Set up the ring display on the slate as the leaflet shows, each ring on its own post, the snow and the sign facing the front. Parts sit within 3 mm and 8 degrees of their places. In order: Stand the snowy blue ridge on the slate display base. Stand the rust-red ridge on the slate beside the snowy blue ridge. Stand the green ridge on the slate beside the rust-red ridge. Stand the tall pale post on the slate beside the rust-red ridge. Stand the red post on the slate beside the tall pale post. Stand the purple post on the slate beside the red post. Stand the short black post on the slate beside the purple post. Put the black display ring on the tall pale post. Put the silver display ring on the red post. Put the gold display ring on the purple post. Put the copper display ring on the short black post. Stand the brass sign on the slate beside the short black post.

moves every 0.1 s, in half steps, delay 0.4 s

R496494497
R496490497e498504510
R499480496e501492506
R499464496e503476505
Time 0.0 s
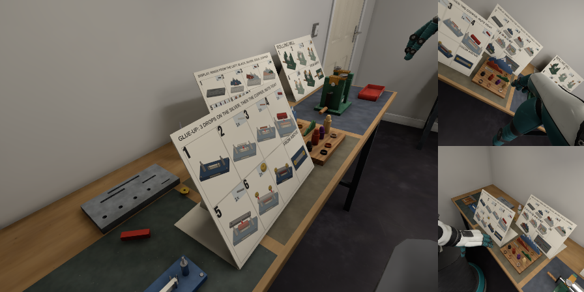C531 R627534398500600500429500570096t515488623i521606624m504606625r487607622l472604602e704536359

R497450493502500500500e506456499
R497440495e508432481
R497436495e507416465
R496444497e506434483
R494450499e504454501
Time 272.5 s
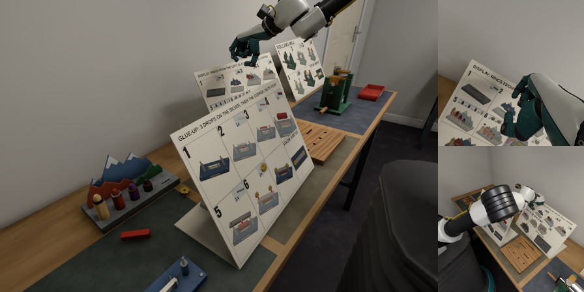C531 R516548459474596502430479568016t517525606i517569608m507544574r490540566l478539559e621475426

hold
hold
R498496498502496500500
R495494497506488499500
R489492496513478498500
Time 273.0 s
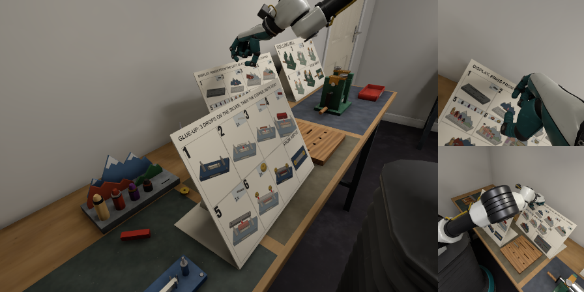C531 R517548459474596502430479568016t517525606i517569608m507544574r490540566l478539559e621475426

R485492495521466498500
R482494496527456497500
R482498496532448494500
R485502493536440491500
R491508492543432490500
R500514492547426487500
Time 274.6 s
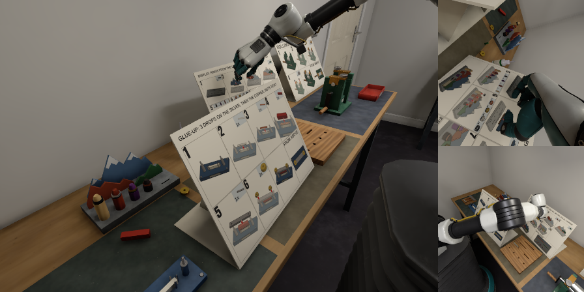C531 R520561460465583543434511426016t517525606i517569608m507544574r490540566l478539559e618487433

R567532520514456472500
R558524516509466475500
R547514511506474481500
R529506508505484487500
R514502503
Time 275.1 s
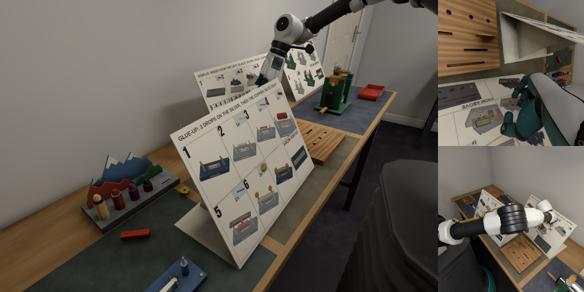C531 R541577467463583542499544410016t517525606i517569608m507544574r490540566l478539559e618492435

R504498499500498498500
hold
hold
Ri500501500
Rt501498504i499504506
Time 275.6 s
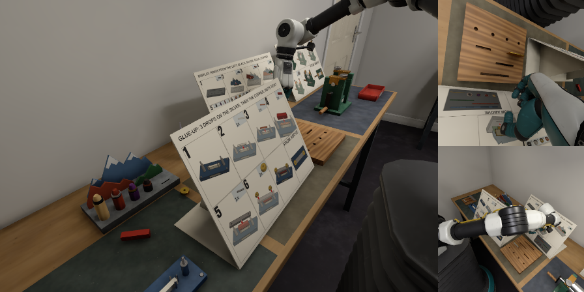C531 R549581470466586539519547414016t517525606i517569608m507544574r490540566l478539559e618494435

Rt501488513i497515514
Rt501475517i498528516
Rt499468512i500530508
Ri501519501
Rt498488499i501508499
Rt498495499
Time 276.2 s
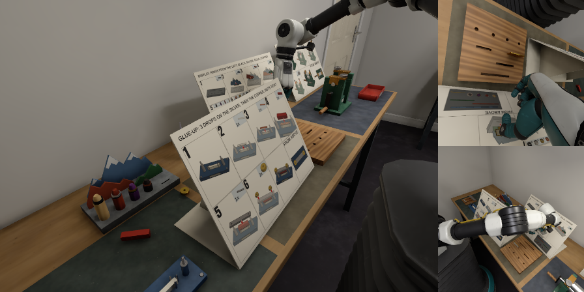C531 R549581470466586539520547414029t518518616i515579619m507544574r490540566l478539559e618494435

hold
hold
R505500485497496495500t500505501i500495501
R508504471494488491500t500514502i499489502
R513516454491482486500t500515501i499487501
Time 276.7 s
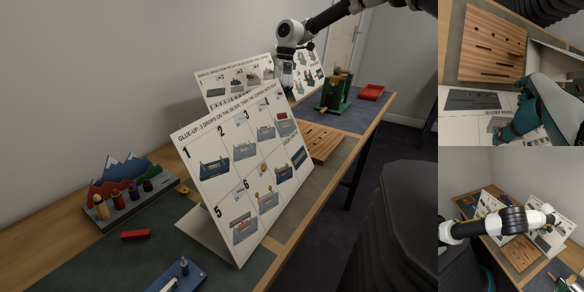C531 R549581470466586539520547414072t515488623i515606624m507544574r490540566l478539559e618494435

R517528444487478485500i500487500
R521536437483474482500i500489500
R523534437481474482500i500489500
R525530436482474480500t500502498i500488500
R527528436481476482500t500510500i500489500
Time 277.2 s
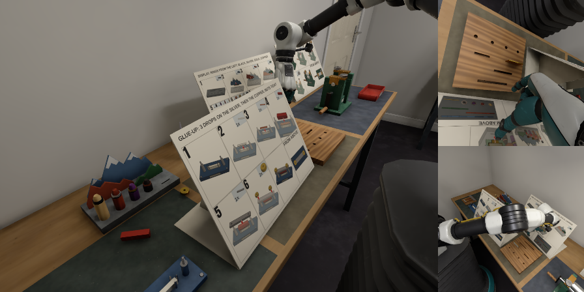C531 R551584464469590531531541414053t515500624i515593626m507544574r490540566l478539559e616493435

R529524437481476482500t500512500i500488500
R531522437479478483500t500511500i500488500
R530516445481480484500t500510500i500494500
R526514454482482486500t500510500i500494500
R519512467487488491500t500510500
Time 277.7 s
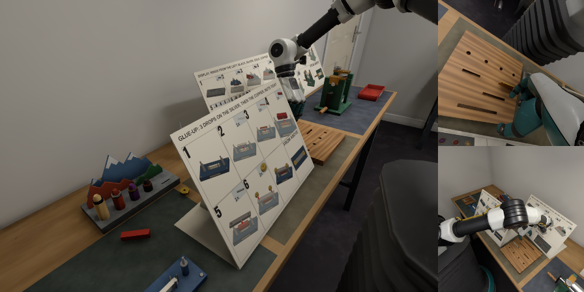C531 R559594445481598508557517420031t515512625i515573626m507544574r490540566l478539559e607495434

R513512476493492494500t500505500i500498500
R509508486496496497500t500504499i501493498m500500499r500500499
Rt500504500i500499500m499500500r500500501
R500496498t500503499i500497499r501500500
Rt501506499i501495499m500500498r500500498l500500498
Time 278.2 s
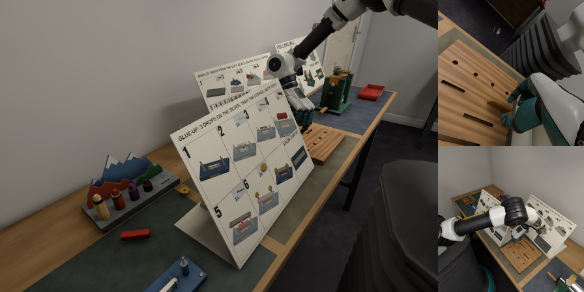C531 R564598435490599493568502426013t515525625i515564626m507544574r490540566l478539559e602496434

Rt500501500i500499500m500500501r500499500l501500500
R500504498t500504499i500497499m500500499r500500499l501500500
R502518500500502500500t499499501i499505501m500500502r500500502l500500501
R504526501m500500501l500500501
R502526498
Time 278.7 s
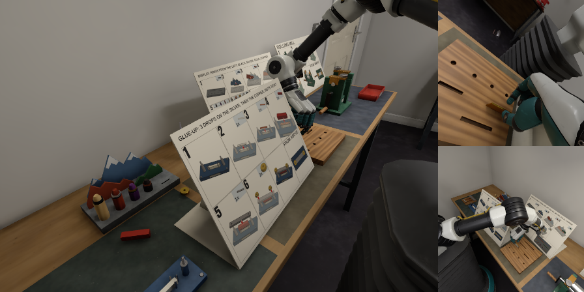C531 R565599434491599492569500427004t516532624i516558624m506544573r490540564l479539558e601497434

R503522496
R501516496
R500510498
hold
hold
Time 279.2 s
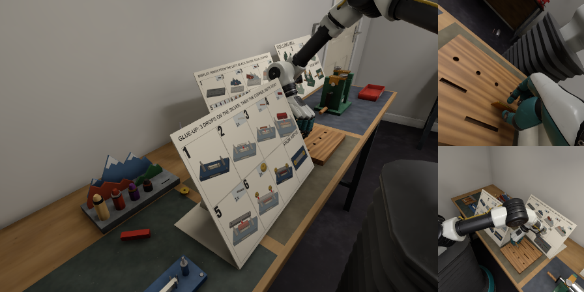C531 R565605434492599492568500427007t515531624i515562625m506544575r490540566l479539560e599500434

hold
Rt500506500i500496500
hold
Rt500506500i500495500
Rt500505500i500495500
Rt500505500i500495500
Rt500505500i501495500
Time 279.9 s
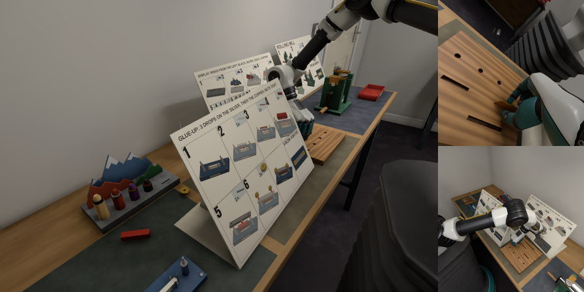C531 R565607435491599492568500427006t515532625i515561625m506544575r490540566l479539560e598502434

R501494496t500502499
R501490496t501505498i501495498m500500499r500500499l500500499
R503486496t501510496i501491496m500500497r500500497l500500497
R502482498t502512495i502490495
R500480498t501511496m500500497r500500497l501500497
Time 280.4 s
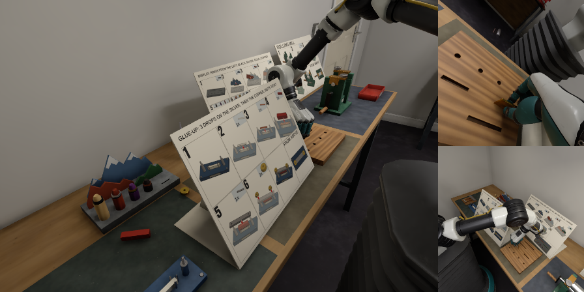C531 R565607435491599492568500427000t515539625i516555626m506544574r490540566l479539560e598502434

R500480498i502489496m500500497r500500497l501501498
R501482496m500500497r500500497l501501498
R501486496m500500497r500500497l500500498
R501490496m500500497r500500497l500500498
hold
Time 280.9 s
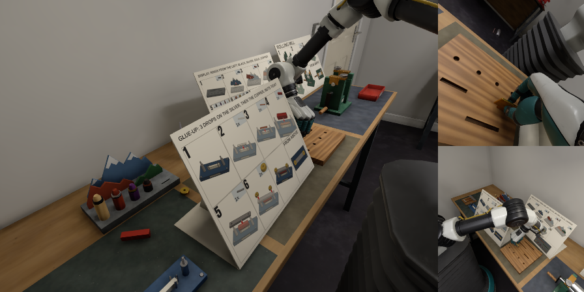C531 R565604435491599492568500427000t515541624i517554625m506544571r490540563l479539557e600500434

Rm500500497r500501497l500501498
hold
R502496498t502511497m500500497l500501498
R502492498
R504474499m500501498r499501499l500501499
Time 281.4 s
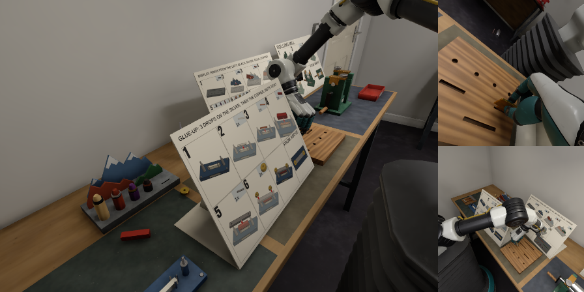C531 R565602434491599492568500427000t515541624i517554625m506544567r490540559l479540553e600499434

R508452500
R517426507502502500500
R529410518504502503500r500502500
R536408532507506506500
R538416546511512506500
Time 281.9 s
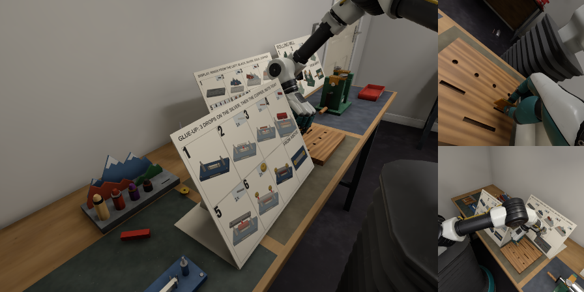C531 R565600435491599492568500427000t515541624i517554625m506544563r490541557l478541551e602498434

R532426562514518509500
R529436571516524511500
R525448570518526512500
R521456569516528511500
R516466560514526511500
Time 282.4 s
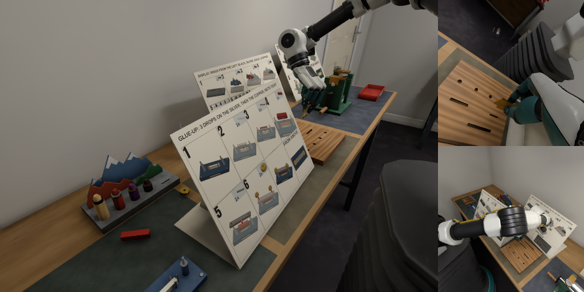C531 R572580442487599497565506424000t515541624i517554625m506545563r490543556l478542551e622493435

R512474549510522510500
R509482536509516508500
R505486524505512503500
R504492511504506501500
hold
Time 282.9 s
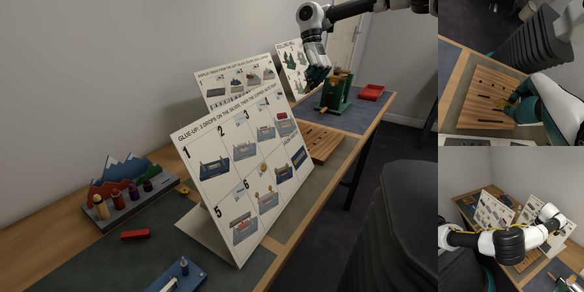C531 R578567460478596514545523414000t515541624i517554625m506545563r490543556l478542551e639499436

hold
hold
B501500503
B503501510
B506502521
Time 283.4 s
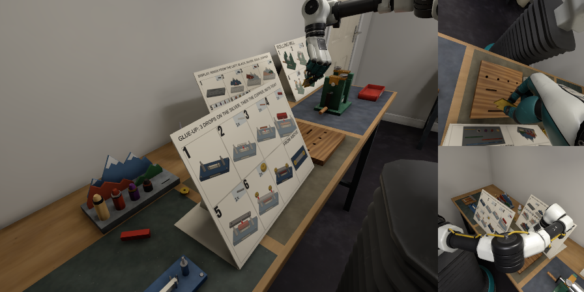C531 R579565467476595521536528411000t515541624i517554625m506545563r490543556l478542551e642502436

B509504532
B513505543
R495496497 B516506553
B518507560
B519508567
B521509573
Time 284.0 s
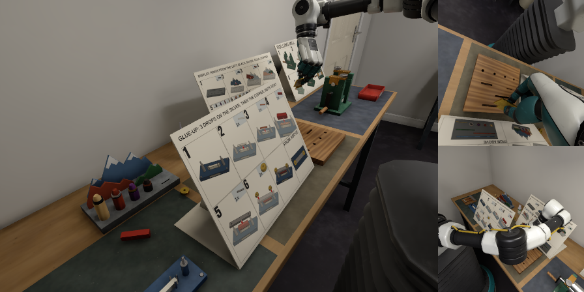C531 R565565464474595519542529414000t515541624i517554625m506545563r490543556l478542551e626502439

B522509576
B522509577
B522510579
B522510577
B521509572
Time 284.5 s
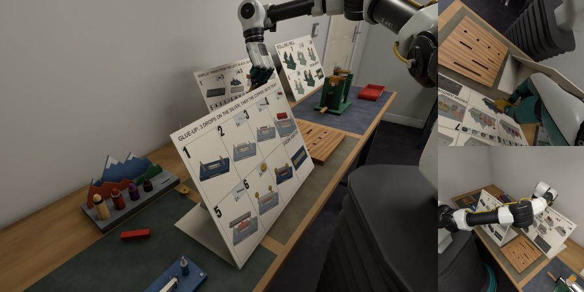C531 R518565448470595512562529427000t515541624i517554625m506545563r490543556l478542551e582501438

B520508567
B518507560
B515506552
B512505543
B510504534
